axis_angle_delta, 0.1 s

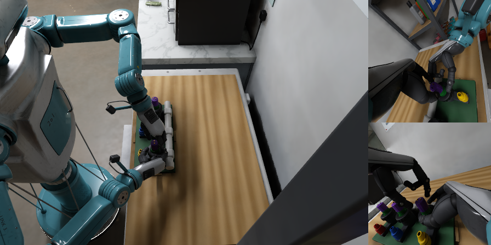R 478 -110 100, 2 91 -42, 100 -3 0, 24, tips 15 20 124, 15 74 126, 7 43 74. L 479 -99 137, 0 0 -100, -71 70 0, 20, tips 15 -22 125, 16 -71 125, 7 -44 74. Base. Camera 526 -589 900, 6 60 -80, 100 -6 3

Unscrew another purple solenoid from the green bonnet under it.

right position: 0.0 0.7 -0.4; rotation: -0.77 -0.46 -0.45 0.1; gripper: 2.4; thumb: 0.0 -0.1 0.0; index: 0.0 0.1 0.0; middle: 0.0 0.0 0.0
left position: 0.0 0.0 -0.9; gripper: 2.0; thumb: 0.0 0.0 0.0; index: 0.0 0.0 0.0; middle: 0.0 0.0 0.0
base: 0.0 0.0 0.0
